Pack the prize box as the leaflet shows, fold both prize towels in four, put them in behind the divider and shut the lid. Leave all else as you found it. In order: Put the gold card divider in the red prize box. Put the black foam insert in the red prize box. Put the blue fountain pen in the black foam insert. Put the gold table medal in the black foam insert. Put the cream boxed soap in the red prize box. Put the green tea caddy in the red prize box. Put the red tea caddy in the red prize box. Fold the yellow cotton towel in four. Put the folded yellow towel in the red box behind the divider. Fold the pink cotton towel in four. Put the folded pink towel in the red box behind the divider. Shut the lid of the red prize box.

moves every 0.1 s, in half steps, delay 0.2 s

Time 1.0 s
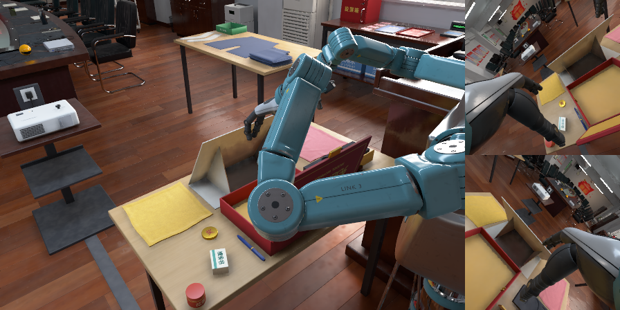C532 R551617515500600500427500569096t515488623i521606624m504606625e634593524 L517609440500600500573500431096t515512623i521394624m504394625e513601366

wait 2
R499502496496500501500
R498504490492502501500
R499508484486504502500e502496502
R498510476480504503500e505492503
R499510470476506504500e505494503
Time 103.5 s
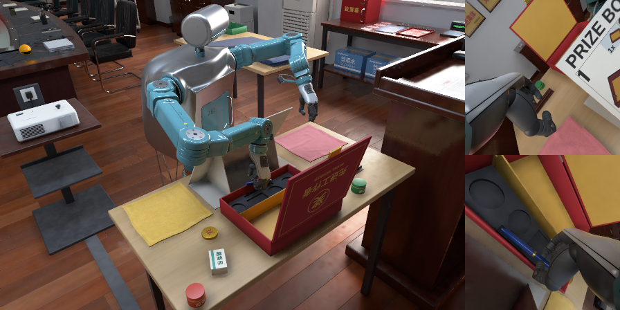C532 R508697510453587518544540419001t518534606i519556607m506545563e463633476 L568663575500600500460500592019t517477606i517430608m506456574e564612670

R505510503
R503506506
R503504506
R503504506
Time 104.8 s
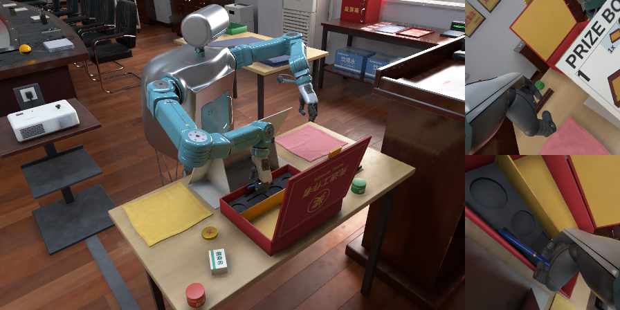C532 R509700511454587518544540419001t517535606i519556607m506545563e465634477 L568663575500600500460500592019t517477606i517430608m506456574e564612670

hold
hold
Ri501497498
Rt500501500i500499500
Rt500499500i500501500
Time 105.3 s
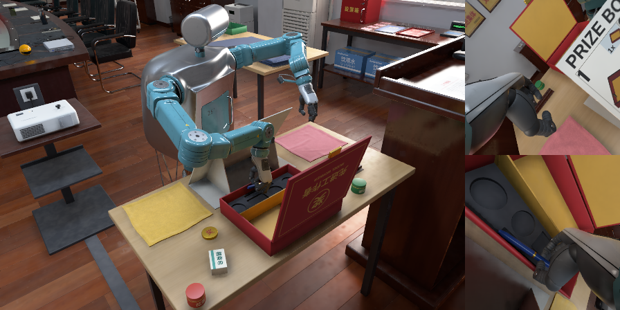C532 R509700510454587518544540419001t517535606i519556607m506545563e465634476 L568663575500600500460500592019t517477606i517430608m506456574e564612670

Rt500498500i500501500
Rt500497500i500502499
Rt500497501
Rt500494501i499506500m500499502
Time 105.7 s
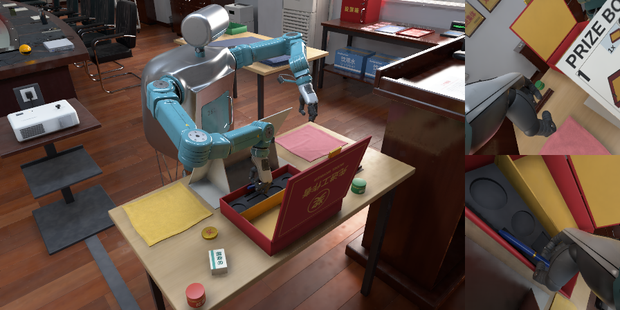C532 R509700510454587518544540419003t517533605i519559608m506545563e465634476 L568663575500600500460500592019t517477606i517430608m506456574e564612670

Rt500494501m500499506
Rt501494501
Rt501495502m500500506
Rt501495502m500500506
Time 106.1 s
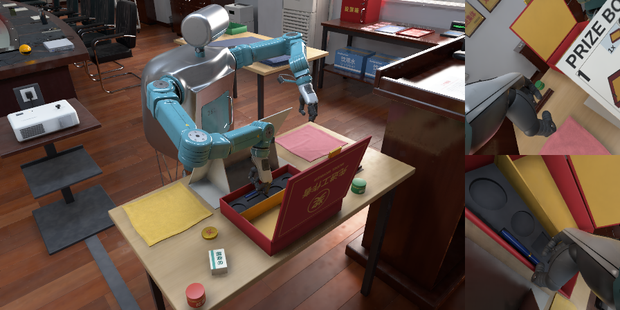C532 R509700510454587518544540419009t517530605i518564608m506543568e465634476 L568663575500600501460500592019t517477606i517430608m506456574e564612670

Rt501495502
hold
hold
hold
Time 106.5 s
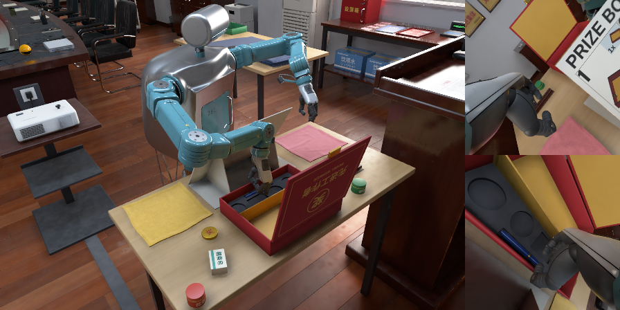C532 R509700510454587518544540419011t517528606i518565608m506543574e465634476 L568663575500600501460500592019t517477606i517430608m506456574e564612670

hold
R499498504
R497492507
R497484507
R499478504t500500501
R500478502t500504500
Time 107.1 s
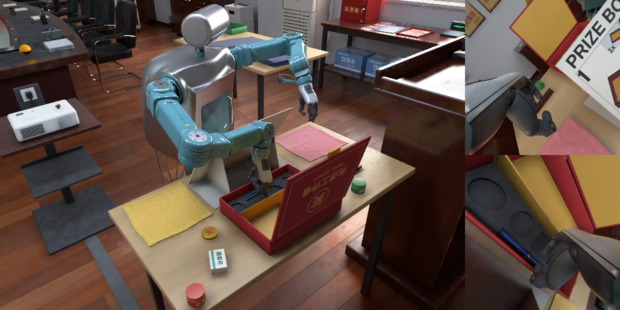C532 R509699511454587518544540419013t518525607i518565608m506543574e465633476 L568663575500600500460500592019t517477606i517430608m506456574e564612670

R502486500
Rt500503499
hold
hold
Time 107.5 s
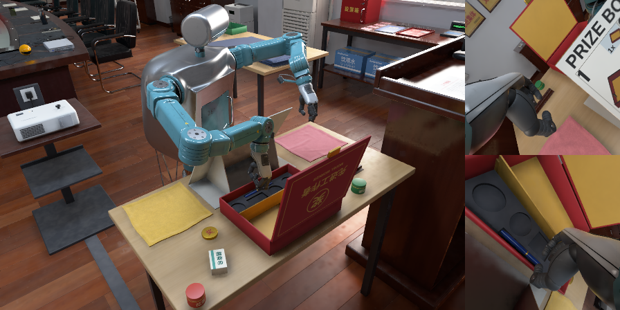C532 R509695511454587518544540419011t518528607i518565608m506543574e465632476 L568663575500600500460500592019t517477606i517430608m506456574e564612670

R500490500
R500478500e501476496
R500476500e501468496
R500480500e502474498
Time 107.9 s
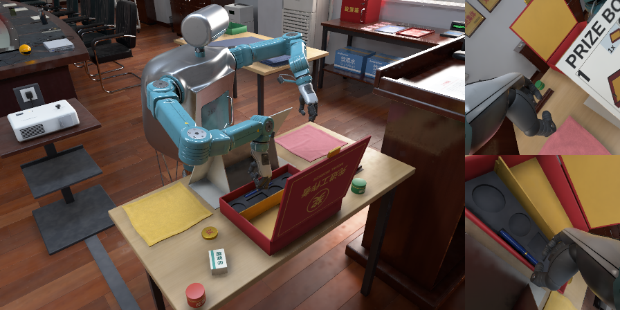C532 R509693511454587518544540419009t518529606i518565608m506543574e465630476 L568663575500600500460500592019t517477606i517430608m506456574e564612670

R498488500e500486498
hold
hold
hold
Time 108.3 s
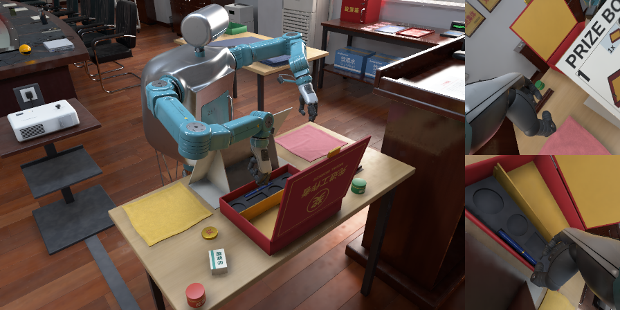C532 R509690511454587518544540419009t518529606i518565608m506543574e465626476 L568663575500600501460500592019t517477606i517430608m506456574e564612670

B501501496
B502504484
B504509467
B507513452
B509516441
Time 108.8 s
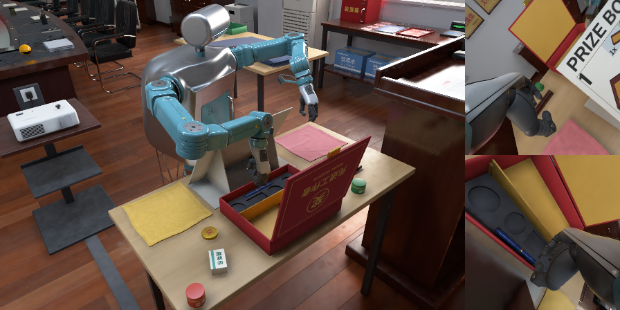C532 R506690509455587520540540417009t518529606i518565608m506543574e461626476 L568662570500600500465500594019t517477606i517430608m506456574e569612665

B510517436
B510517435
B509516440
B507513450
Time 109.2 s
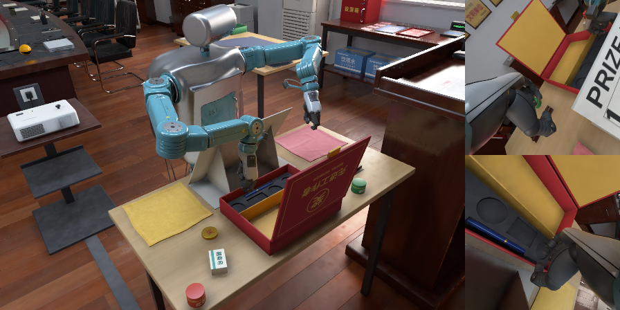C532 R494690503459587528523540411009t518529606i518565608m506543574e444626479 L567663551500600501483500599019t517477606i517430608m506456574e586612644

B505510464
B503505480
hold
hold
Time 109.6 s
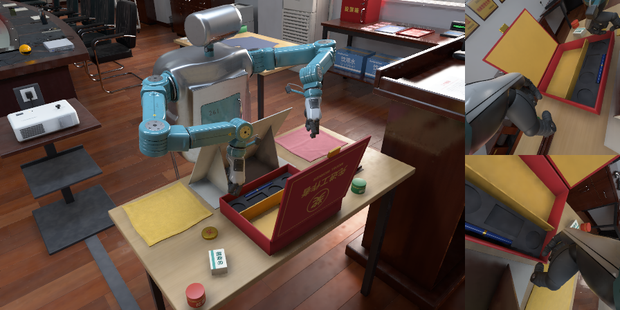C532 R487690500463587533513540409009t518529606i518565608m506543574e434626482 L564663539500600501495499600019t517477606i517430608m506456574e594612630

hold
hold
hold
hold
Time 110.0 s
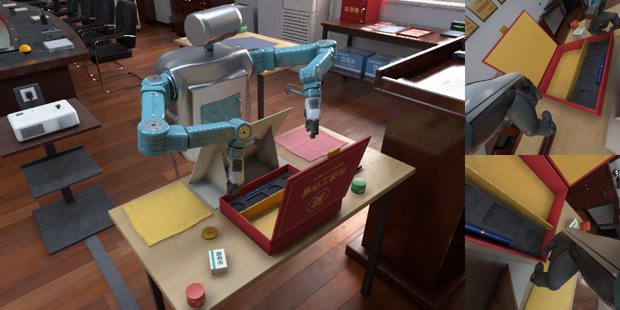C532 R487690500463587533513540409009t518529606i518565608m506543574e434626482 L564663539500600500495500600019t517477606i517430608m506456574e594612630

R502500489499486496500
R504502479499472492500
R507504468498460488500
R508504462496450487500
R507504458496444487500
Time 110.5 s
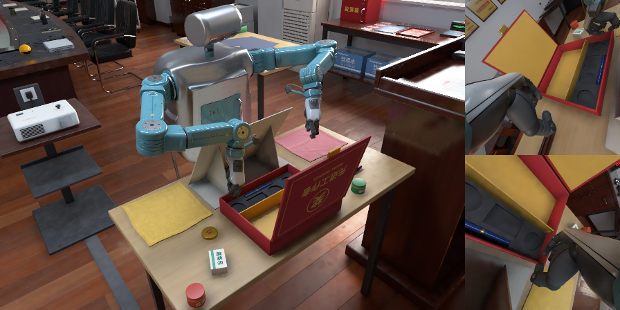C532 R488690497462588527526539412009t518529606i518565608m506543574e430626482 L564663539500600500495500600019t517477606i517430608m506456574e594612630

R507504456498444486500
R507504456497444484500e447492501
R505504459497444484500
R501502461497444484500
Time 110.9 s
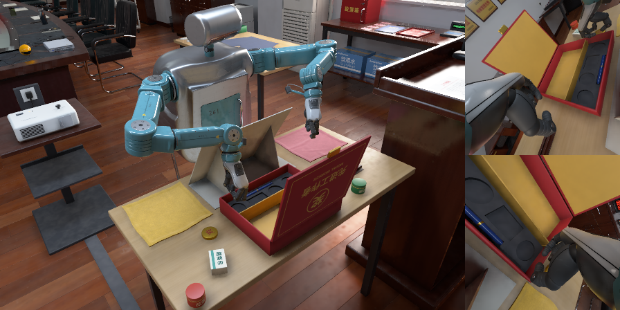C532 R489691488463592510562533429009t518529606i518565608m506543574e420625481 L564663539500600500495500600019t517477606i517430608m506456574e594612630

R495502462497444484500
R490502463499444484500
R482502465502444486500
R473502470504444487500
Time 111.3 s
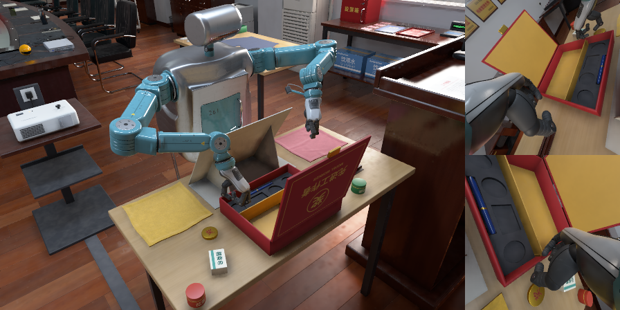C532 R490692479473596495589523460009t518529606i518565608m506543574e408625483 L564663539500600500495500600019t517477606i517430608m506456574e594612630

R463502476508444486500
R457504477510444488500
R455506477510444490500
R456508481510444490500
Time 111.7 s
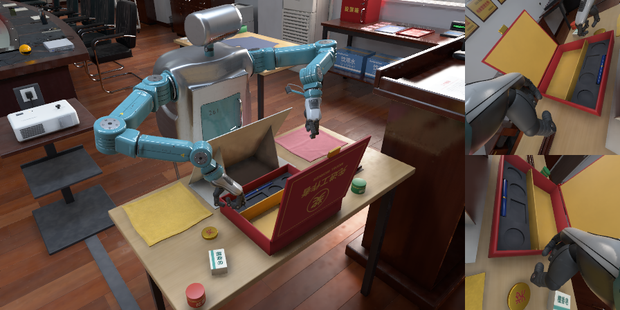C532 R484693473486599491599514499009t518529606i518565608m506543574e397625486 L564663539500600500495500600019t517477606i517430608m506456574e594612630

R456510483510442490500
R455516484513442492500
R459522485513446492500
R470532489509460494500e517514495
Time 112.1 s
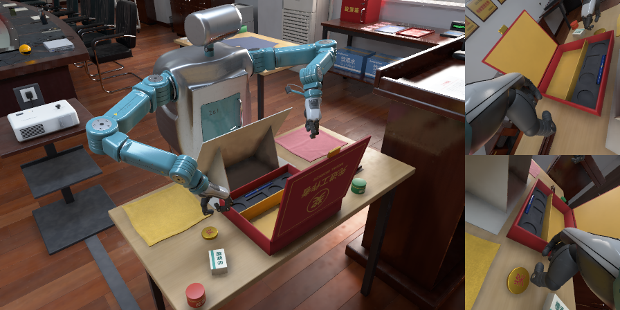C532 R475694469496600495592506540009t518529606i518565608m506543574e394627488 L564663539500600500495500600019t517477606i517430608m506456574e594612630

R483538493504476497500
R491526497
R498512500
R500502500
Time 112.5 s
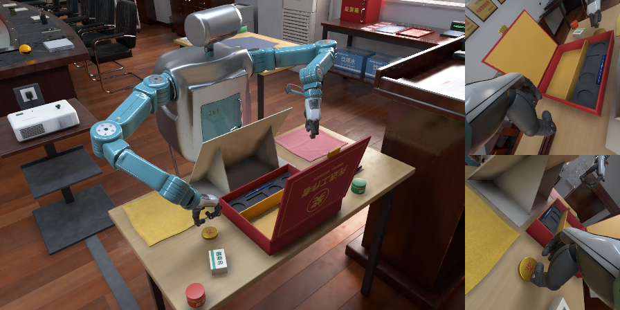C532 R469701467500600500579500561009t518529606i518565608m506543574e397630487 L564663539500600500495500600019t517477606i517430608m506456574e594612630

R500500500500500500500
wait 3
Rt500497505i499504506m500500505
Rt500486514i499516515m499502520
Rt500473518i501531517m498522542
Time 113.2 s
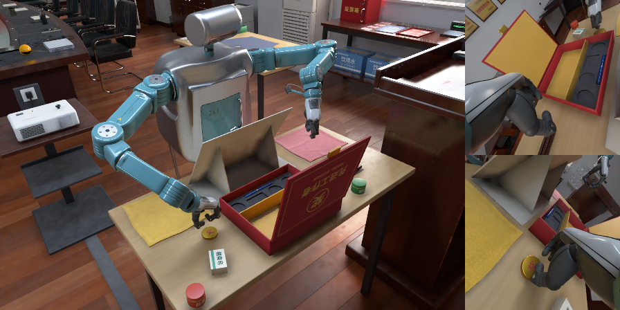C532 R469702467500600500579500561010t518529606i518565608m506543574e397630487 L564663539500600500495500600019t517477606i517430608m506456574e594612630

Rt499466511i503534508m498555544
Rt499474503i505522500m499553528
Rt498486499m500538508
Rt498493499m500518500
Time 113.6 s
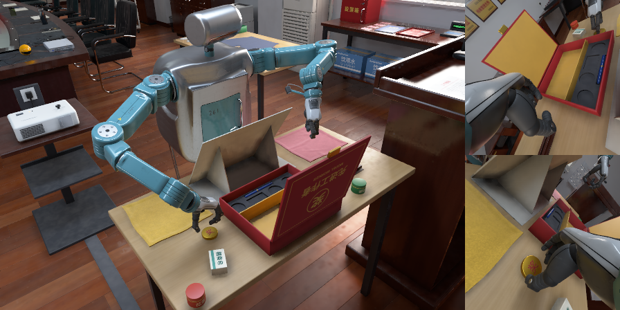C532 R469702467500600500579500561076t517498625i518600625m504579623e397630487 L564663539500600500495500600019t517477606i517430608m506456574e594612630

hold
Ri500501500
hold
hold
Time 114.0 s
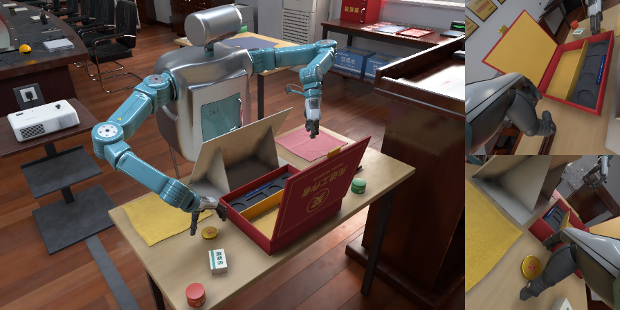C532 R469702467500600500579500561096t515488623i521605624m504606626e397630487 L564663539500600500495500600019t517477606i517430608m506456574e594612630

hold
R502516500t500509502i500497501m500497500
R502532498500498500500t500514502i500491502m500491500
R502538498t500515501i500489501m500489500
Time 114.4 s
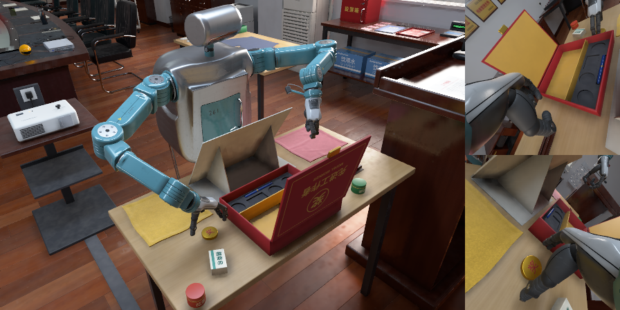C532 R469702467500600500579500561096t515488623i521606624m504606626e397631487 L564663539500600500495500600019t517477606i517430608m506456574e594612630

R500534500t500505500i500488500m500489500
R500520502t500503500m500495500
Rt500502500m500495500
Rt500504500m500499500
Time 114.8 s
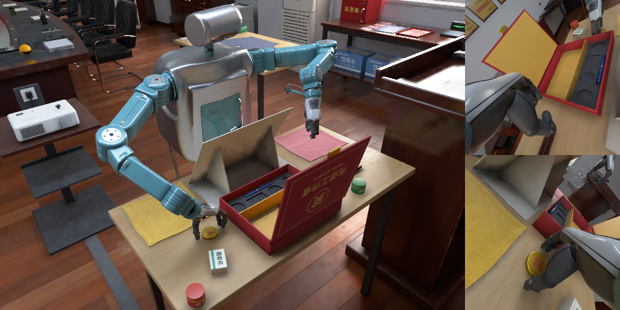C532 R469709467500600500578500562076t515502625i521592626m504594625e399634486 L564663539500600500495500600019t517477606i517430608m506456574e594612630

Rt500513500i500494501m500496500
Rt501522498i500487500m500493499
Rt500513499i500492500m500494500
Rt500504499m500495500
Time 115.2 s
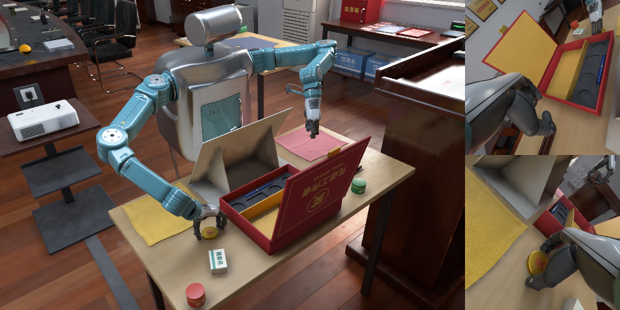C532 R469709467500600500578500562058t516514625i521584626m504589625e399634487 L564663539500600500495500600019t517477606i517430608m506456574e594612630

R500502500t500503500i500494499m500494500
hold
Rt500505500m500496500
Rt500506500i500494500m500497500
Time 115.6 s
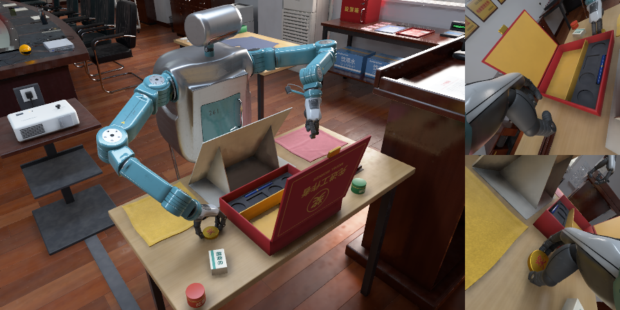C532 R469709467500600500578500562049t516517624i521581625m504582625e399634487 L564663539500600500495500600019t517477606i517430608m506456574e594612630

Rt500506499m500497500
hold
Re505488495
Re509478492
Re511474492
Re511474492
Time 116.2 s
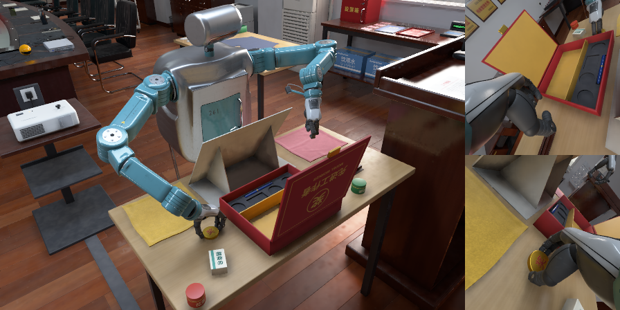C532 R470709467500600500578500562049t515517624i521581626m504582625e400632486 L564663539500600500495500600019t517477606i517430608m506456574e594612630

Re513476492
Re511476494
hold
hold
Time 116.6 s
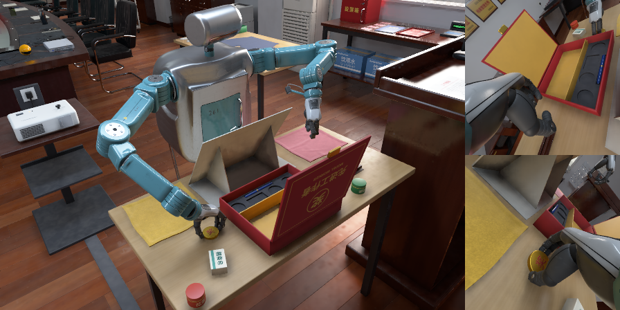C532 R469709467500600500578500562049t515517624i521581626m504582625e402626484 L564663539500600500495500600019t517477606i517430608m506456574e594612630

hold
R500484500
R500460500t501507500
R504428499498500498500
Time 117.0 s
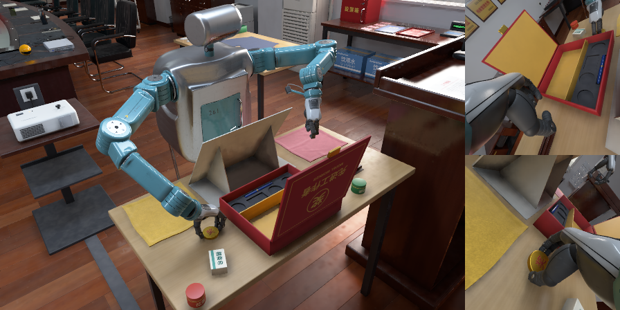C532 R469709467500600500578500562049t515517624i521581626m504582625e402626484 L564663539500600500495500600019t517477606i517430608m506456574e594612630

R509410505e477458506
R530412521495500497500e485458505
R554432541493502495500e498468500
R573462556493502495500e515478495
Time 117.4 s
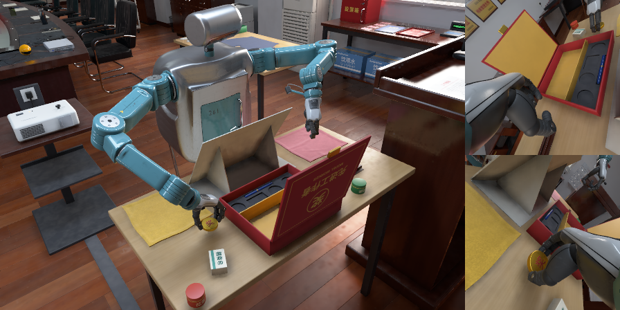C532 R471694467501600498579500562049t516517625i521580626m504581625e398618485 L564663539500600500495500600019t517477606i517430608m506456574e594612630

R580486565495500495500e533484490
R585496569495500493500e545484488
R585500569493500493500
R585500569493500493500
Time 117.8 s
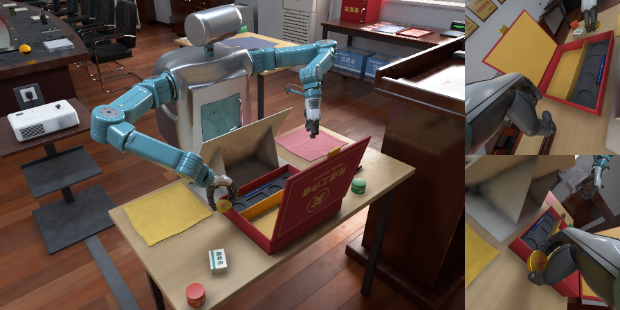C532 R486687479504600494579500561049t516517625i521580626m504581625e404614484 L564662539500600500495500600019t517477606i517430608m506456574e594612630

R585500569493500493500e571482490
R585500570493500493500e588470495
R587502570493502493500e598464501
R587504568493502493500e603472509
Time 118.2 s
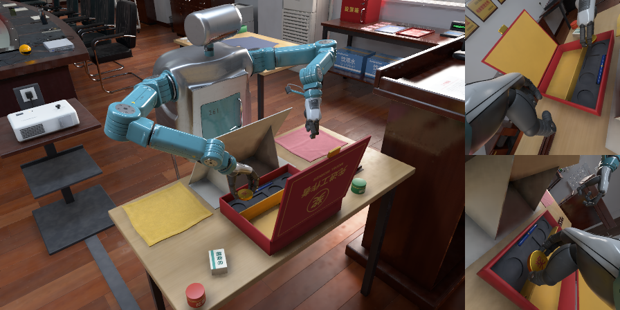C532 R504688493509599488579501561049t516517625i521580626m504581625e420610482 L564663539500600501495499600019t517477606i517430608m506456574e594612630

R583510569495500495500e593496510
R578518562495500495500e588514513
R566528552495500495500
R542538533495500495500
